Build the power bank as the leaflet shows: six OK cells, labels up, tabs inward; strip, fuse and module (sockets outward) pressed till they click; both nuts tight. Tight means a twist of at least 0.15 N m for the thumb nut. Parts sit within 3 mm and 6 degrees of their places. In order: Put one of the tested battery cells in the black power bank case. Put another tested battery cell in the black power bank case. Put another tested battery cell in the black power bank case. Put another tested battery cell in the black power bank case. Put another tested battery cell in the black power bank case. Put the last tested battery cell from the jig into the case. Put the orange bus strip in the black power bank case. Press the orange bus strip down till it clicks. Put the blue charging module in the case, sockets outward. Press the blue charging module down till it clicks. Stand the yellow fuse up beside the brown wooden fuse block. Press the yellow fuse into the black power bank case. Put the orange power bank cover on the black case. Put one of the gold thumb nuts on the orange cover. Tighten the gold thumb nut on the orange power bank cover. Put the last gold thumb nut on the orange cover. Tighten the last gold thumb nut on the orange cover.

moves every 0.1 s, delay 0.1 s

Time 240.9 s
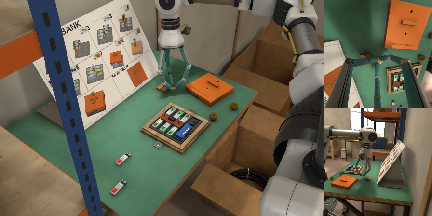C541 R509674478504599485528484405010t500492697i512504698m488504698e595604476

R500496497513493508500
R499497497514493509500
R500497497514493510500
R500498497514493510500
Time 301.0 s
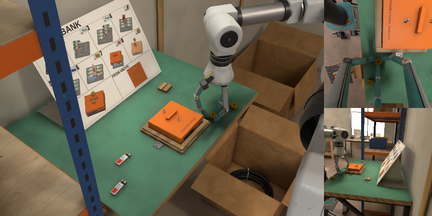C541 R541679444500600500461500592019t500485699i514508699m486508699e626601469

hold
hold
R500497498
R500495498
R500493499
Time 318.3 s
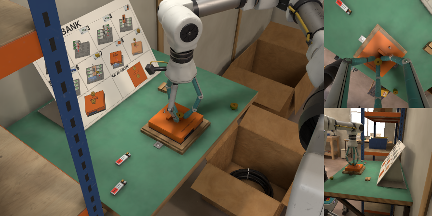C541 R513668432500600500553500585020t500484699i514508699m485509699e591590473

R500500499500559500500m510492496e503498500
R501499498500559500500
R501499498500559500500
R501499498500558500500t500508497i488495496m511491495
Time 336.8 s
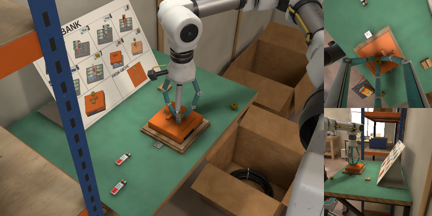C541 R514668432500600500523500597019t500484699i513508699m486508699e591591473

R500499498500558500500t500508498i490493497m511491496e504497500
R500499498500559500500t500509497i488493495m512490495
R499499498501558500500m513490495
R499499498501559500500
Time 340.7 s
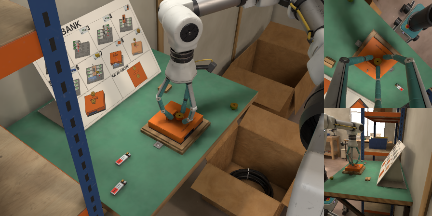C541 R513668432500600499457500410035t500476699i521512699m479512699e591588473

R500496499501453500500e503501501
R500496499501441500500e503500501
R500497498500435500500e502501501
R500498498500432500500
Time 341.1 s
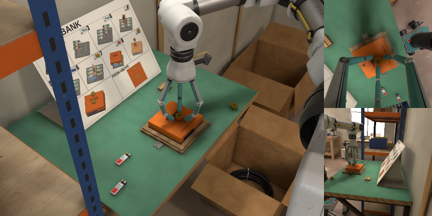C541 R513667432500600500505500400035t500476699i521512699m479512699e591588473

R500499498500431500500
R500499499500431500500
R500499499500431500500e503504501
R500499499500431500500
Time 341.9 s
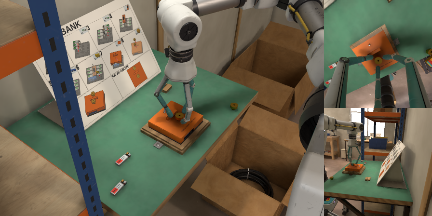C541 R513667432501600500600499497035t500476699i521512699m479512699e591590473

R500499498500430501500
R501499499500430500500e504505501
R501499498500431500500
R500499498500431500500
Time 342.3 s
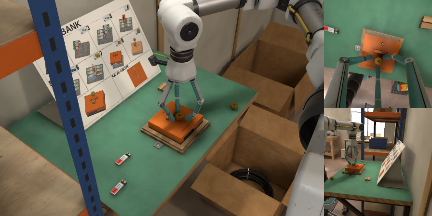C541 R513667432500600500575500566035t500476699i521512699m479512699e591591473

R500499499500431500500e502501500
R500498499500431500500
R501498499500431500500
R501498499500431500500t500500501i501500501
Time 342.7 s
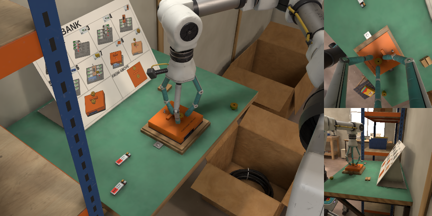C541 R513667432500600500510500600035t500476699i520512699m479512699e591591473

R501499499500430500500e505503501
R501499499500430500500
R500500499500431500500
R500501499500437500500
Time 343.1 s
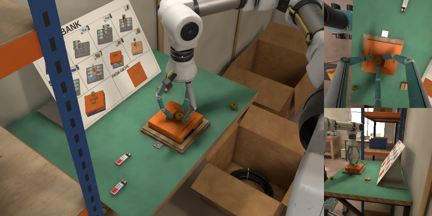C541 R513667432500600500439500579036t500476700i521512700m479512699e591592474

R500502499500447500500
R500501499500461500500
R500501498500477500500
hold
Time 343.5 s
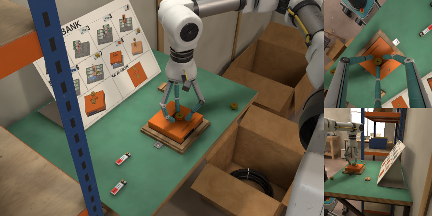C541 R513668432500600500408500538036t500476700i521512700m479512699e591594474

hold
R500499499
hold
hold
Rt500507500i494497500m505498501
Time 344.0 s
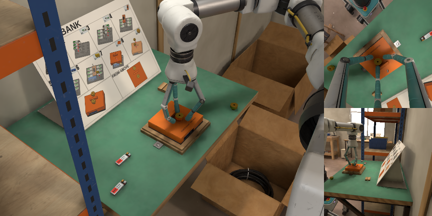C541 R513668432500600500404500529035t500476700i521512700m479511699e591594474

Rt500512500i489494500m509496501
Rt500503500i494497500m506497500
Rt500505498i494497498m506497498
Rt500509496i490494495m509494495
Rt500510496i489493495m510494495
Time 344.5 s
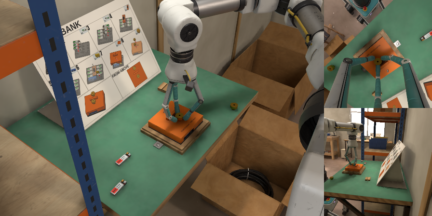C541 R513668432500600500404500530022t500482700i515509700m485509700e591594474

R500498498501504500500t500507498i492494497m507495497
R500499498501510500500e502497500
R500499498500517500500
R500499498500523500500
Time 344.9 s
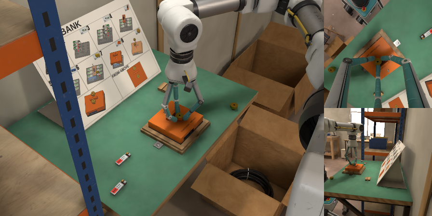C541 R513668432500600500406500535020t500484699i514508699m486508699e591594474

R500499498500531500500
R500499498500541500500
R500499498500550500500e503499500
R500499498500555500500
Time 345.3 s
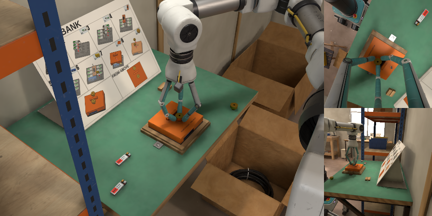C541 R513668432500600500424500565020t500484699i514508699m486509699e591593474

R500499499500558500500
R500499498500558500500
R501499498501559500500m506493498e503498500
R501499498501559500500
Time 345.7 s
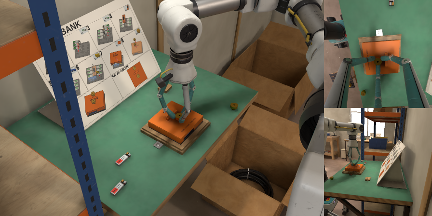C541 R513668432500600500476500597020t500484699i514508699m486509699e591593474

R501499498501559500500
R501499498500558500500e504498500
R500499498500558500500
R500499498500558500500m506493497
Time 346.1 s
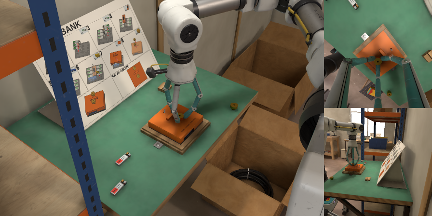C541 R513668432500600500531500595020t500484699i514508699m486509699e591592474

R500499498500559500500
R500499498500559500500t500508498i491493496m507492497e503499500
R500499498500559500500t500509497i489492495m509491496
R500499498500558500500t500510497i488491495m510491496
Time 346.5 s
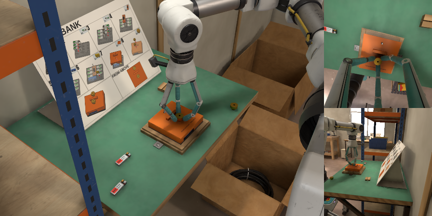C541 R513668432500600500581500558020t500484699i514508699m486508699e591592473

R500499498500558500500e503499500
R500499498500558500500
R500499498500559500500i487492495m509490496
R500499498500559500500e504498500
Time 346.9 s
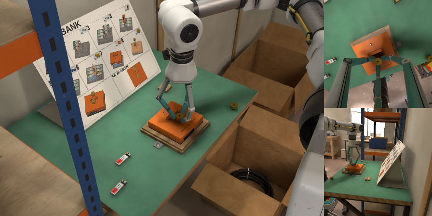C541 R513669432500600500600500499019t500484699i514508699m486509699e591591473

R500499498500559500500
R500499498501558500500
R500499499501558500500t500508498i490493496m507492497
R500499499500558500500t500509497i488492495m508491496e503498500
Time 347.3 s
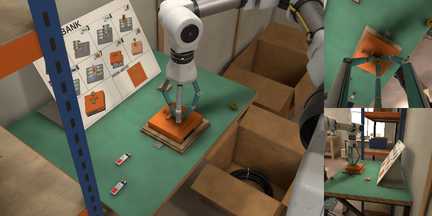C541 R513669432500600500580500439019t500484699i514508699m486508699e591590473

R499499499500559500500i490493496m507492497
R499499499500559500500t500507498i492495497m505493498
R499499499500559500500
R500499499500558500500t500508498i491494497e502497501
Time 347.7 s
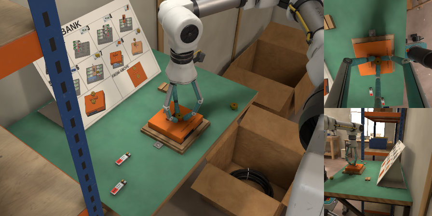C541 R513669432500600500528500404019t500484699i514508699m486508699e591589473

R500499499500554500500i490493496m507492497
R500499499500545500500t500510497i488492495m508491496
R500499499500533500500t500507498i492494497m505493498
hold
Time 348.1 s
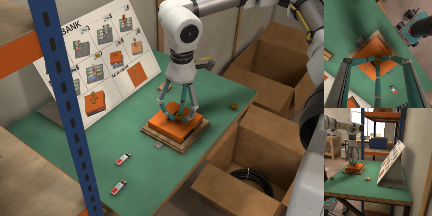C541 R513669432500600500465500406019t500484699i514508699m486508699e591588473

R500499499500509500500m504493498
hold
hold
hold
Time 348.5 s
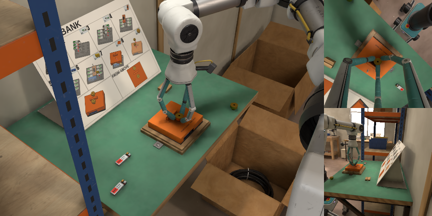C541 R513669432500600500454500411020t500484699i514508699m486508699e591588473

hold
Rt500504499i496497499m502496499
Rt500499500i500500501m500500501
Ri501500500m499500500
Rt500498500i501501500m498501500
Rt500498500i502501499m498501499
Rt500497500m497501500
Rt500495500i504503500m495503500
Ri504503500
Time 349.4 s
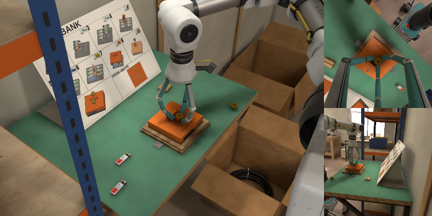C541 R513669432500600500454500411027t500479699i517509699m483509699e591588473

Rm495503500
Rt500499500
R500498499500494500500m495502501
R500497499500484500500
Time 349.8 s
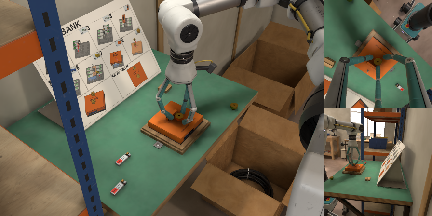C541 R513669432500600500455500411034t500476699i521512699m481512698e591588473

R501496499500470500500
R501496498500454500500m496502501e503501501
R500496498500442500500m499500500e502501500
R500496498500435500500m502499500e502501500
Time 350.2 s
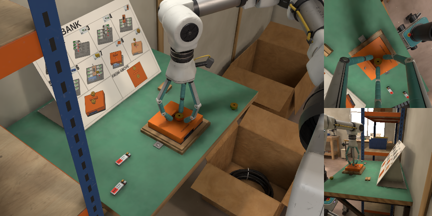C541 R513668432500600499487499401038t500476699i521512699m476513700e592589473

R500497498501432500500e501502501
R500498499500431500500
R500499499500431500500
R500499499500431500500
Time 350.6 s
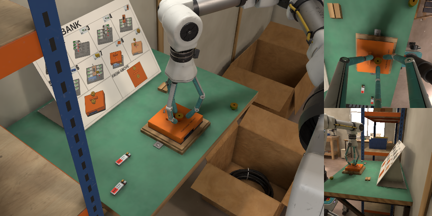C541 R513667432500600500557500418036t500476699i521512699m478512700e591589473

R501499498500431500500e504503501
R501499498500430501500
R500499498500430500500
R500499499500431500500
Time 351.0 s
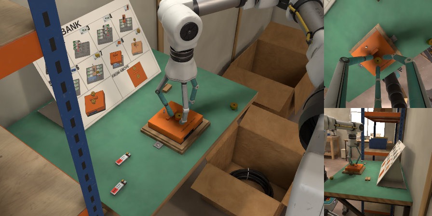C541 R513667432500600500598500478036t500476699i521512699m479512700e591590473

R500499499500431500500e504502501
R500499499500431501500
R500498498500431501500
R500498498500431500500
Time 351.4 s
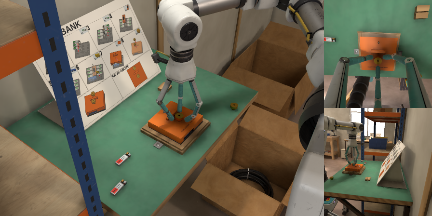C541 R513667432500600500591500543036t500476699i521512699m479512700e591591473

R500499498500431500500
R500499498500431500500e501503500
R500499499500430500500
R500499499500430500500
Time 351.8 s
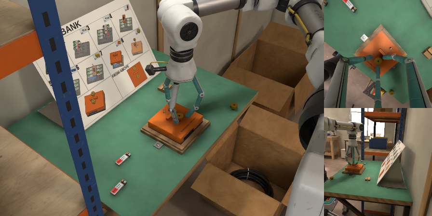C541 R513667432500600500528500596036t500476699i521512699m479512700e591592474

R500499499500430500500
R500499499500431500500e504503501
R500499498500431500500i501500501
R500500498500431500500
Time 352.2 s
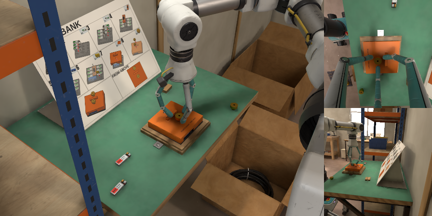C541 R513667432500600500455500589036t500476699i521512699m479512700e591593474

R500501498500436500500
R500502499500446500500e504503501
R500502499500462500500
R500501499500478500500
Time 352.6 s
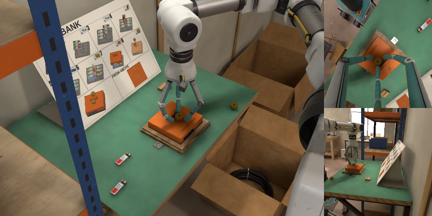C541 R513668432500600500409500542036t500476699i522512700m479512700e591594474

hold
hold
Rm500502500
hold
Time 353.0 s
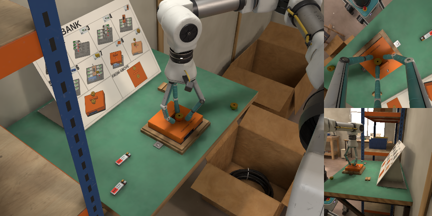C541 R513668432500600500405500530035t500476699i522512700m479510699e591594474

Rm500503500
Rt500505501i494497500m505499501
Rt500510501i490494500m509496501
Rt500511500i490494500m510495501
Rt500505498i494496498m506497498
Rt500508496i490494495m509495495
